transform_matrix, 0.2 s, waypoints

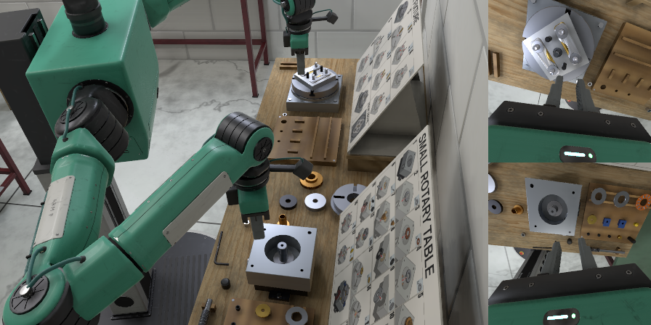R 377 -421 204, 0 0 -100, 3 -100 0, 30. L 537 222 128, 0 1 -100, -14 -99 -1, 23. Base. Camera 410 -1024 906, -5 74 -67, 99 -4 -12
right matrix: 1.000 0.029 -0.002 0.377 0.029 -1.000 -0.001 -0.421 -0.002 0.000 -1.000 0.204; gripper: 0.030
left matrix: 0.990 -0.139 0.003 0.537 -0.139 -0.990 0.010 0.222 0.001 -0.010 -1.000 0.128; gripper: 0.023
base: 0.000 0.000 0.000

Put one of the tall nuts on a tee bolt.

right matrix: 1.000 0.029 -0.002 0.377 0.029 -1.000 0.000 -0.421 -0.002 0.000 -1.000 0.204
left matrix: 0.980 0.200 -0.002 0.518 0.200 -0.980 0.004 0.206 -0.001 -0.005 -1.000 0.117
